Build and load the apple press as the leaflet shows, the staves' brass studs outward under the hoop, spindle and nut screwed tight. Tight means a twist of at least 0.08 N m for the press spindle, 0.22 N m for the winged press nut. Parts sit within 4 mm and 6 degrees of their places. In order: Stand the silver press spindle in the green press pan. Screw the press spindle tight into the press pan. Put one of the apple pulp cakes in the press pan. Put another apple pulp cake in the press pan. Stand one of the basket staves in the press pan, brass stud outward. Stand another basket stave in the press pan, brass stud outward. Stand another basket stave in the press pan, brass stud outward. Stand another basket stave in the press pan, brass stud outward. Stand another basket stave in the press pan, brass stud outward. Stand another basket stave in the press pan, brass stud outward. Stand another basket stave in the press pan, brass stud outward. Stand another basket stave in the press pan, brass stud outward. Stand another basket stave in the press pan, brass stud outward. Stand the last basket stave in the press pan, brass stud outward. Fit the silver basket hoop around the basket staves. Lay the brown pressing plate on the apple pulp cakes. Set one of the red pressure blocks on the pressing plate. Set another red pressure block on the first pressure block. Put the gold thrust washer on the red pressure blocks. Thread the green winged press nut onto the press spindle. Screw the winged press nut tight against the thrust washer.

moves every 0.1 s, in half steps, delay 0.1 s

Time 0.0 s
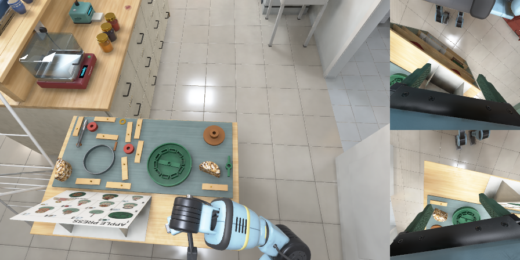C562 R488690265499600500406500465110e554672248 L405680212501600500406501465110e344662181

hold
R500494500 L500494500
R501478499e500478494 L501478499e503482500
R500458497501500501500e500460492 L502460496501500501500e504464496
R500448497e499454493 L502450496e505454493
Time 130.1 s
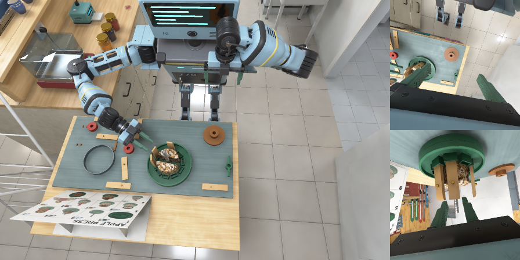C562 R438718345576548457540517590034e351693432 L516667389499600500600501493110e584649394

R500406500480474547500
R500434500482474543500
R500474500487478533500
R499500499492484521500
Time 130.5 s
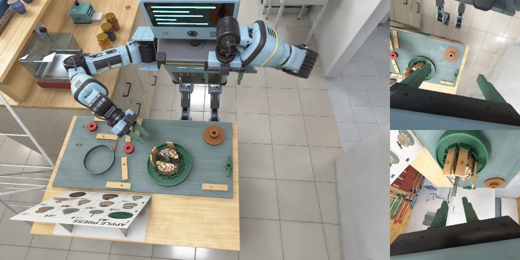C562 R438704346565566463513538591034e355684426 L516667389499600500600501493110e584649394

hold
R500500500500498503500
hold
R500500500
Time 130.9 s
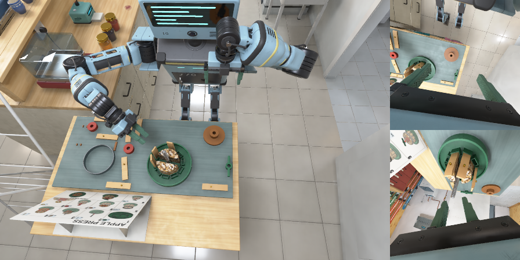C562 R437704345564568464510539591034e355684425 L516667389499600500600501493110e584649394

R500496500 L500494500
R501478501497500500500e500516494 L500480503e497484503
R500458503e505522490 L500462506497500500500e498466507
R499446501e511510488 L500448506e498452513
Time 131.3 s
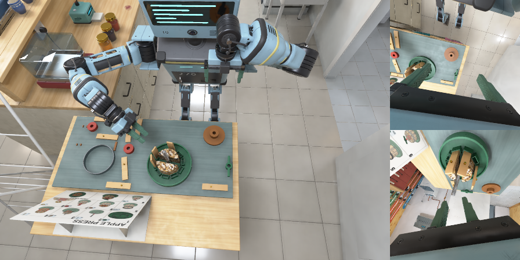C562 R437698346564567463510541591034e356686423 L516660390499600499600501493110e584645395

R501442501500500500500e515500487 L501446504e498450515
R501448501e515494492 L501452501500500500500e499452514
R500454500497500500500e516488497 L500454500e499454514
R500460500e516486499 L500460500e499458514
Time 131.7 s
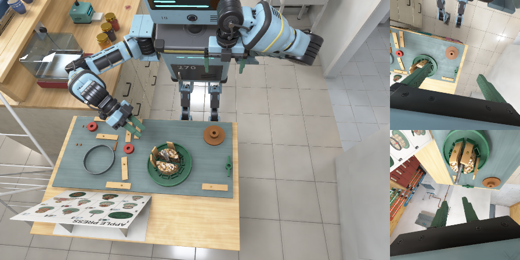C562 R437686346564567462510542590034e359685422 L516649390499600499600501493110e583634398

R500470500500502500500e520490498 L499468499e501464513
R500482497503500500500e524496500 L500478494e501472510
R500500494504500499500e524510497 L500494492503500500500e501484507
R500512494e516518497 L500506492
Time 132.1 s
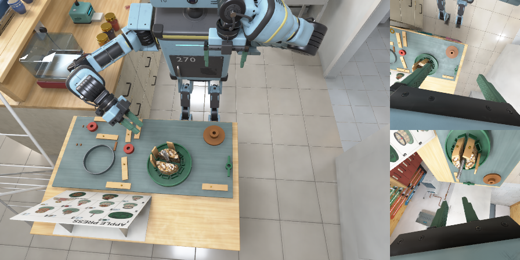C562 R437684346564567463510540591034e364684422 L516646389499600500600501493110e584628401

hold
R500494500
hold
R500496503501500501504
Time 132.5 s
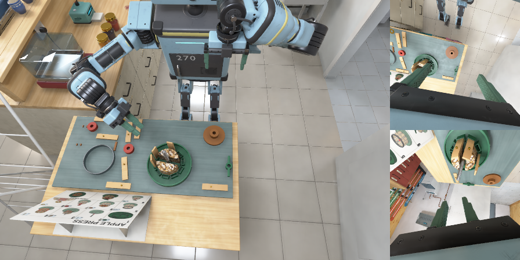C562 R437684345564567463511540591034e365686421 L516646389499600500600501493110e584628400

R489488502508510506500
R473474503521522511500
R456462507532534517497
R443458511538542522500
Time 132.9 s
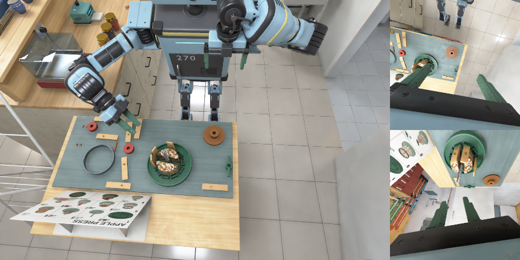C562 R432679346553577465522528594035e365679419 L516646389499600500600501493110e584628401

R433466515543546524500
R431476519547548525500
R429488523547550525500e512438492
R428500527545550527500e504430504
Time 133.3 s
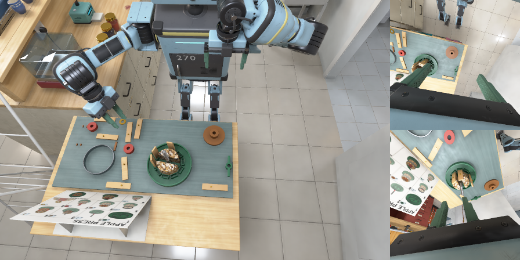C562 R415674351524595482556501583035e368666416 L516646389499600500600501493110e584628401

R430512530544546525500e499436511 L500500500
R436522530540540521500e498450513
R439534531537538521500e498464513
R442542531534538520500e498464515
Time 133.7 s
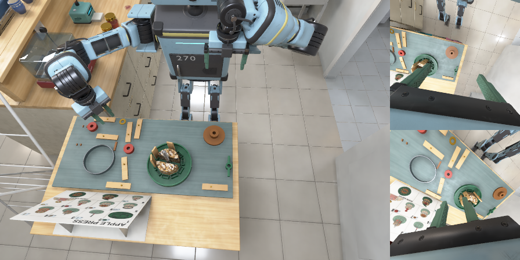C562 R401680358506600507580491560035e368655419 L516646389499600500600501493110e584628400

R444564534537540521500e498476513
R445584538538542522500e498492504
R453598537537538521500e501494501
R461604535534534518500e506496495
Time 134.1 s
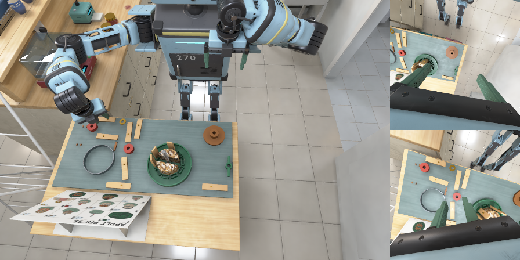C562 R391696365498595531594491534035e368652420 L516646389499600500600501493110e584628401

R476606530527530516500e508514485
R489612526523526514500e507538478
R502610520521522511500e510546478
R515614516518518511500e517552468
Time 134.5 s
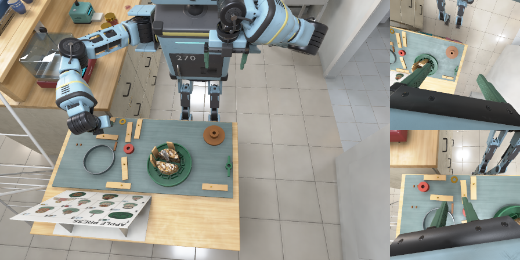C562 R388720370497587549599496513035e370658416 L516646389499600500600501493110e584628400

R528606510512514508500e522548470
R535596506510510505500e524552470
R534574502505508503500e523546477
R530554500504504502500
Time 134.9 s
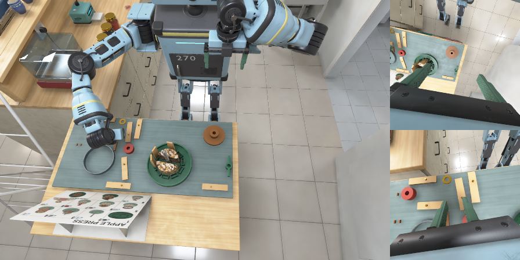C562 R395741372498582557600500504035e375669410 L516646389499600500600501493110e584628400

R520530498
R508516500
hold
R501500499
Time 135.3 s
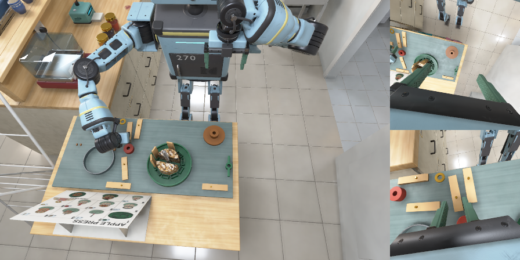C562 R398745371498582557600500503035e377671408 L516646389499600500600501493110e584628401

hold
R500500500
hold
R500516503500502500500
R500538508
R499544511
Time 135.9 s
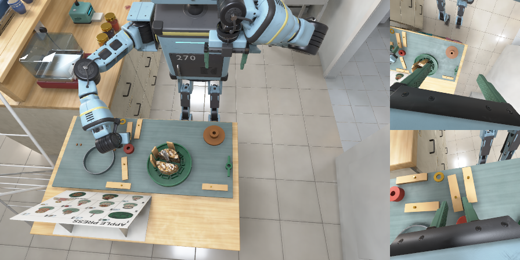C562 R398749372498582558600500503035e377674408 L516646389499600500600501493110e584628401

R500534508
R500526508
R501520510
R500516508
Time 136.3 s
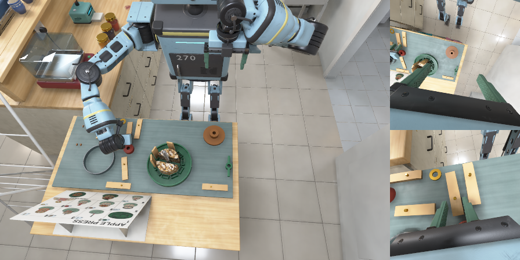C562 R397755374498582558600500503035e376677408 L516646389499600500600501493110e584628401

R500516508
R500512506
R500506503500500500465
hold
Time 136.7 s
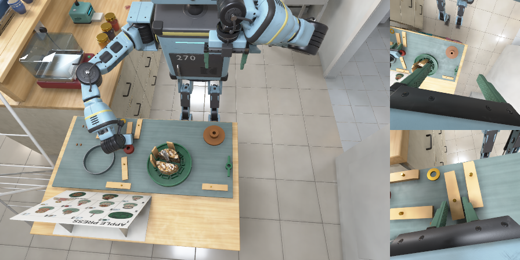C562 R397758376498582558600500503027e376678409 L516646389499600500600501493110e584628401

hold
hold
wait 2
R500476500497500500500
R503448497490498498500e478460514
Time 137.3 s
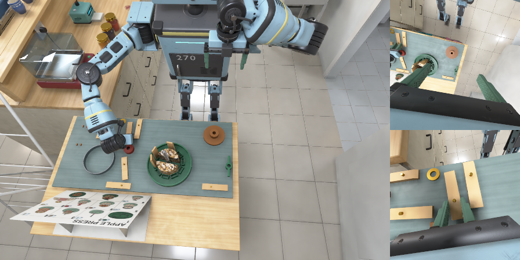C562 R398754375498583556600500503027e375677409 L516646388499600500600501493110e584628401

R513428491472494493500e457440539
R528420486452490489500e443440559
R549412477439488485500e442442570
R573412470434488484500
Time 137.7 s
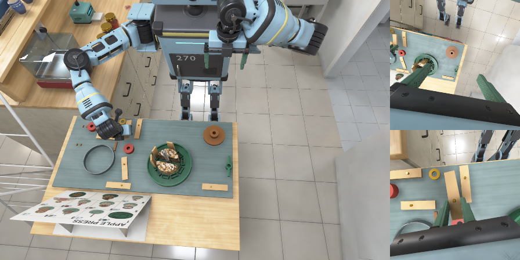C562 R403739372502596527599495510027e364664421 L516646389499600500600501493110e584628401

R591420464433486482500
R601430460432486483500
R609444457432486483500
R610456455432486483500e503494497
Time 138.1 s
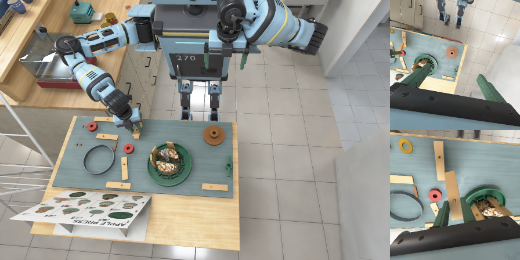C562 R428722363514595471596493526027e360660427 L516646389499600500600501493110e584628400

R599476457434486484500e506506489
R583494461440488484500e504524486
R563514468448490487500e501544486
R544520471452490489500e502554490
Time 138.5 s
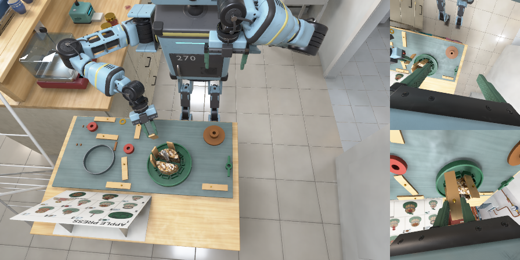C562 R444721355527572436593497536027e362664424 L516646389499600500600501493110e584629400

R530528476461492489500
R517532483471494491500
R506522489482496498500
R500512494492500500500
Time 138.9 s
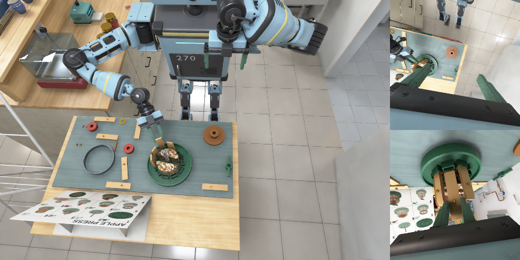C562 R448726351533558425591500541027e361674423 L516646389499600500600501493110e584628400

hold
R499504499500500500500
hold
hold
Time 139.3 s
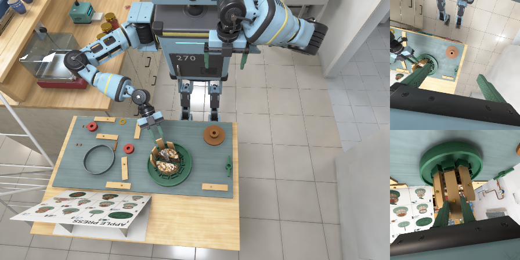C562 R448726351533557425591500541027e361675424 L516646389499600500600501493110e584628400

R501504499
R504508496
R504510496
R501510499
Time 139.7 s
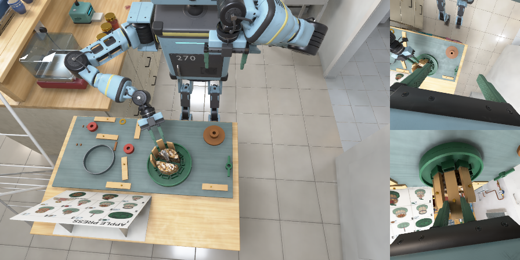C562 R448728351533557425591500540027e362676423 L516646389499600500600501493110e584628400

hold
hold
hold
R501500499499500501500
R501502499499502501500
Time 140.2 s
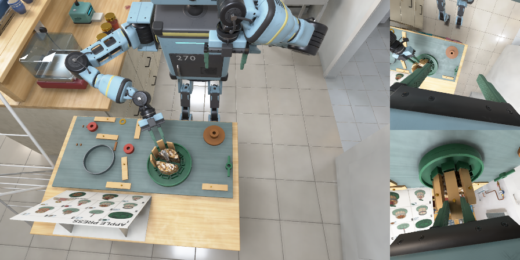C562 R448728351533557425591501541027e362677423 L516646389499600500600501493110e584628400

R500506500
R500508500
R500510500
R500510500
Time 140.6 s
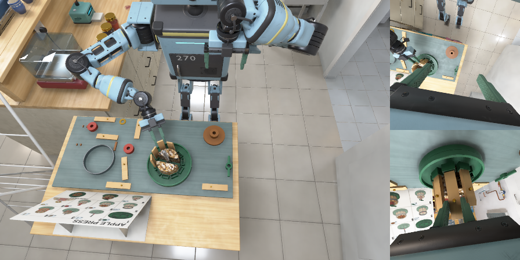C562 R448730351532557424592501540027e363678422 L516646389499600500600501493110e584628400

R500510500
R500510500
R500510500
R500508500
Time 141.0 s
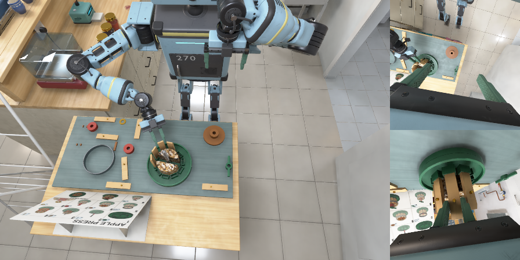C562 R448732351532557424592501540027e363680422 L516646389499600500600501493110e584628400

R500508500
R500510500
R500510500
R500510500
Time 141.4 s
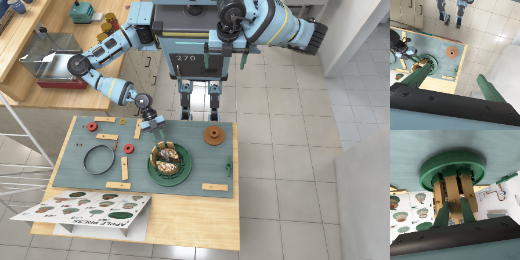C562 R448734351532557424592501540027e363681422 L516646389499600500600501493110e584628400

R500508500e503498497
hold
hold
hold
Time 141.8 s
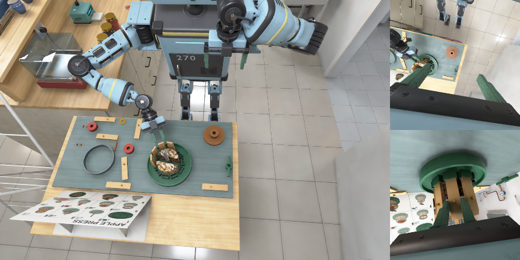C562 R448735351532557424592501540027e363681422 L516646389499600500600501493110e584628401

R500502500500500500514
R500502500500500500507
hold
hold
